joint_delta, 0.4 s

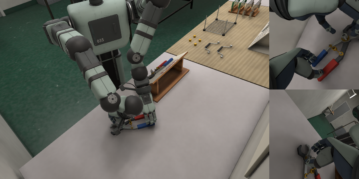R joints 103 -13 -2 47 -53 -94 -141, 494 -105 44, -2 1 -100, -91 -42 1, 35, tips 12 16 105, 17 63 105, 3 63 105, -11 63 102. L joints 121 -4 38 106 36 19 7, 508 18 26, 0 1 -100, -99 13 0, 37, tips 13 -15 104, 18 -64 105, 3 -64 105, -10 -65 102. Torso joints 729. Base. Camera 966 -157 675, -69 21 -69, 39 92 -11

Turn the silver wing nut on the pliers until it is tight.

R485459427481425523463492t501506500i501496501m500495500r500495500 L488496495497498504499502t500501501i500498501m500500500r500500500 B500500500
